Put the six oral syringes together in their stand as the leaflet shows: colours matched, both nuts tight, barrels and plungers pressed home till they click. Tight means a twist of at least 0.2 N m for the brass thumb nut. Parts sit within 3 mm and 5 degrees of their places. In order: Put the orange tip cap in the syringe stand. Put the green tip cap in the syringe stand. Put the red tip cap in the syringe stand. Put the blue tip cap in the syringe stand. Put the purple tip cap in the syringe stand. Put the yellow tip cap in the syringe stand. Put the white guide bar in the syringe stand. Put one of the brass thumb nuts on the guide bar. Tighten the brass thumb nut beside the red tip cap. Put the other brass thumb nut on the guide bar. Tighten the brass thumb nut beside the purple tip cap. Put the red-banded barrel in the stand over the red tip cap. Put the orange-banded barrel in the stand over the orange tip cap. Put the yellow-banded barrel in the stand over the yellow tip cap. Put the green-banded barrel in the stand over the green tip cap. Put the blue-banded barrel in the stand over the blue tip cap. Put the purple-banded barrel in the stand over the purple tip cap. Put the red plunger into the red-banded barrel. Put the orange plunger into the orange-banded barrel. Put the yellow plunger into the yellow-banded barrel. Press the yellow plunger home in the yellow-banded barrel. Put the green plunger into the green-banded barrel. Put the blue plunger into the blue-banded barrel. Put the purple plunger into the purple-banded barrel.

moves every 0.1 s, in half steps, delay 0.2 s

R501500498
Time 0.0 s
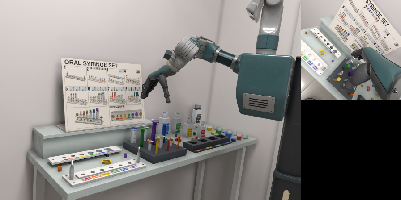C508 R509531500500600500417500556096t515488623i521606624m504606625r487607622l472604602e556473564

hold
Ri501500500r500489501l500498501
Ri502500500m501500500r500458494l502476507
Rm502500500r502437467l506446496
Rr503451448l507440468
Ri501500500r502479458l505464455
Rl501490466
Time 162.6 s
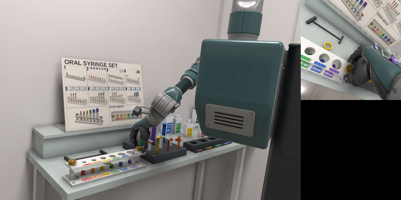C508 R498581493500600501440499580038t515520624i524573625m506573625r490540566l478539560e562496528

Rt500501501i500496501m500496501r500500501l500500501
Rt499495501i501497500m500497501l500500502
R498498499i501496500m500497501
Ri500495500m500495500
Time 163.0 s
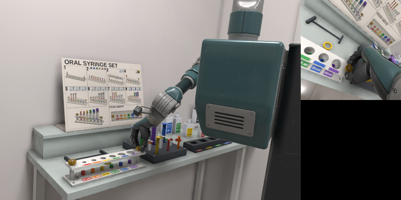C508 R498581493500600500440500580029t515523624i524567625m506567625r490540566l479539560e562496529

Ri500496500m500495500
Rt500499500i500495500m500495500
Ri500495500m500495500
Ri500499500m500497500
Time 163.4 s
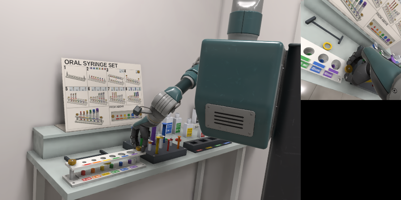C508 R498581493500600500440499580025t515522624i524562625m506561625r490540566l479539560e562496529

Rt501510499i499496499m500496498r500500499l500500499
Rt502520496i498492497m500493496r500500497l500500497
Rt502524493i498489495m499490494l501500497
R502500496500506500500m499490495r500500497
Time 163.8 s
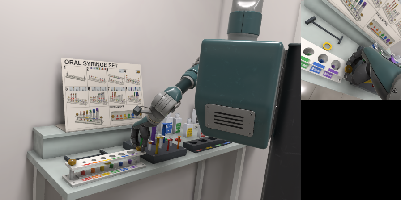C508 R498581493500600500440499580018t515526624i524560625m506559625r490540564l479539558e562496529

R501500498500542500500t502522493i498487496m499488495r500500497l501501497
R501498498498582499500t501518495i498488497m500489496
R501500498499602497500t501514496i498490497m500491497r500500497l500500498
R501500498501604498500t502517495i497490496m500490496r500500497l500500498
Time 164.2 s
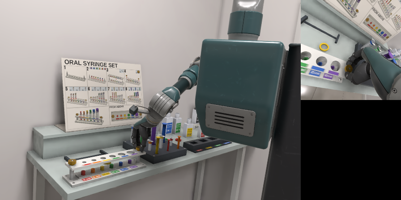C508 R498580493500600500476500597017t514527624i525559625m506559625r490540561l479540555e555498527

R501500498500604500500t503521494i497489496m500489495l500500498e436512476
R501500498500602500500t504523493i497489496m500488495r499501498l500501498e439480478
R499500497500592500500e449470481
R499498497500580500500r500501498l500501499e470482488
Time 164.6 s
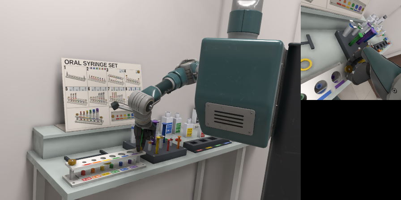C508 R499581493500600501547499588017t513526624i524558625m507558625r490541558l479540552e541500522

R498500499498574499500t505523493m498488494r500501499l500501499
R498500499498572499500
R498500499499570502500
R498500499501570503500t506523493r500501499
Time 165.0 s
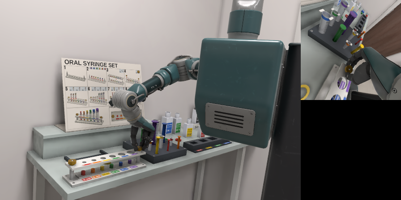C508 R499580493501600500582499557017t513527624i523559625m505559625r490542557l478542551e537500521

R498500499499572502500e511510504
R498500499499566502500
R497500501499542502500
R497500501500518500500t508522493m500486494
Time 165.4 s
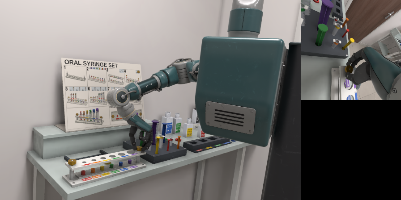C508 R499581493500600500599499511017t512527624i523559625m505559625r490542556l478542551e539502521

hold
hold
R501500498500500500500t510522493m500486493
hold
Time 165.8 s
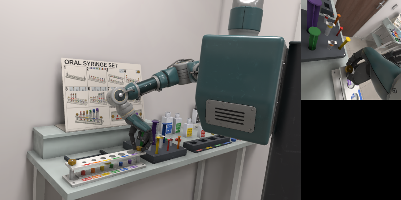C508 R499581493501600500600499504017t511527624i523558625m505560626r490542556l478542551e539503522

hold
hold
R501498498500500500500
hold
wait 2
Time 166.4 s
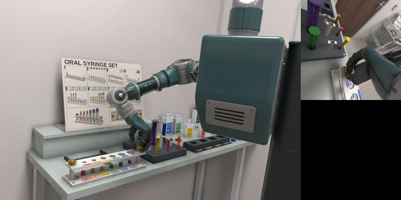C508 R499580492502600500600498505017t513527624i523558625m506559625r490542556l478542551e539502522

Rt509522493m499487494
Rt504511497i499495498m500494497
Rt499500500i500501500m501500500
Rt500499500m500501500
Rt501499500i500502500m500501500
Rt501499500i500502500m500502500
Rt501497500i500503500m500503500
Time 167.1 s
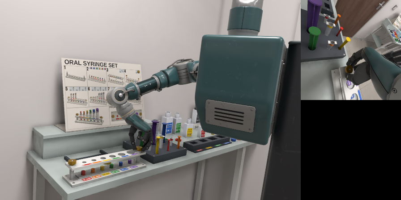C508 R499580493502600500600498504023t512524624i524561625m506562626r490542556l478542551e539502522

Rt502492500i500511500m500512499r500498503l500499503
Rt502492500i500513500m500513499r500498506
Rt501496500m500509500r500499505l501497504
Rt501501500r500500503l501499504
Rr500500502l500499504
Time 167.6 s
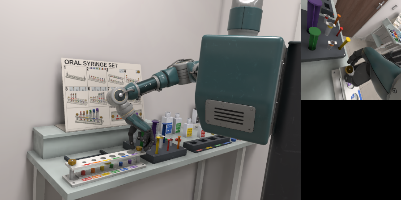C508 R499580493502600500600498504043t514517624i524574625m506574625r490540561l478540554e539502522

Rr500500502
R499500497501476503500r500500502l500500502
R496500498501438503500r500500502e479468493
R496500498501414503500r500500502
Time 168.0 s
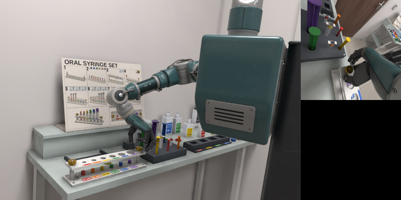C508 R499581493501600500599499510042t515519624i524575625m506575625r490540564l478539558e539502521

R498498499502406501500r500500502
R501498498502404501500e495474497
R501498498502404501500
R500498496503406499500
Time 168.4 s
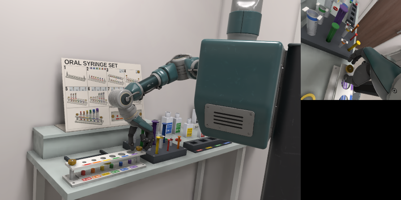C508 R498581493500600500578500563041t515519624i524575625m506575625r490540566l478539559e536496520

R500502496501406498500e524486511
R499498497500430500500
R501498498502466501500
hold
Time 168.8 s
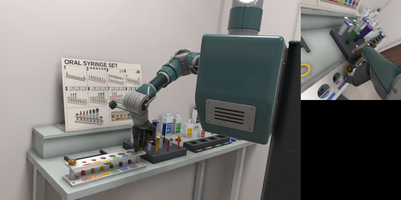C508 R498581493500600500517500599041t515519624i524575625m506575625r490540566l478539559e539491522

hold
R500498496500502500500
R502498496
Rt500503500i500497500m500497500
